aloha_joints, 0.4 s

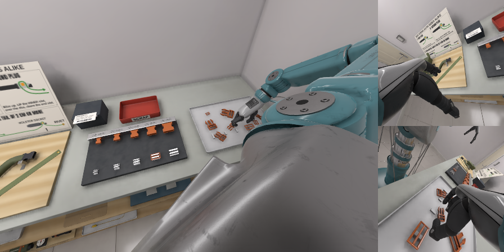R joints 59 115 -101 103 150 -49 -116, 188 -512 45, 0 0 -100, 47 88 0, 30, tips 16 16 107, 16 78 108, 6 43 74. L joints 51 36 -24 129 41 -115 44, 462 227 226, 0 0 -100, -100 0 0, 96, tips 15 12 123, 21 -106 124, 4 -106 125. Torso joints 331. Base. Head -49 52. Camera 110 -57 530, 41 -47 -78, -75 -66 0
[0.898, 0.631, -0.420, 2.251, 0.712, -2.004, 0.764, 1.00, 0.015, 0.012, 0.123, 0.021, -0.106, 0.124, 0.004, -0.106, 0.125, 1.035, 2.009, -1.756, 1.790, 2.616, -0.862, -2.030, 0.31, 0.016, 0.016, 0.107, 0.016, 0.078, 0.108, 0.006, 0.043, 0.074, 0.331, 0.000, 0.000, 0.000, -0.850, 0.899]

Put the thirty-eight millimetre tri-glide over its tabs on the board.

[0.898, 0.631, -0.421, 2.250, 0.710, -2.003, 0.763, 1.00, 0.015, 0.012, 0.123, 0.021, -0.106, 0.124, 0.004, -0.106, 0.125, 1.304, 2.012, -2.014, 1.604, 2.586, -0.952, -2.081, 0.31, 0.016, 0.015, 0.107, 0.016, 0.078, 0.108, 0.006, 0.043, 0.074, 0.331, 0.000, 0.000, 0.000, -0.850, 0.899]
